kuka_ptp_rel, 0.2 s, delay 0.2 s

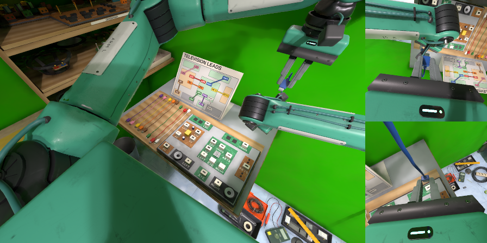R joints 91 15 -102 105 51 -95 -64, 611 -30 240, 59 -26 -77, -41 -91 0, 17. L joints 108 14 -83 86 106 -102 69, 564 -19 471, 1 0 -100, 10 99 0, 17. Torso joints 759. Base. Head 32 50. Camera 122 41 706, 54 34 -77, 53 -85 0

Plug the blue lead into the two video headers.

R: PTP_REL {A1 -1.70, A2 0.86, A3 -2.06, A4 0.52, A5 -3.50, A6 4.08, A7 -2.06}
R: GRIP(0.0)
L: PTP_REL {A1 -2.83, A2 3.41, A3 -1.35, A4 3.84, A5 -3.90, A6 2.87, A7 -0.54}
L: GRIP(0.0)
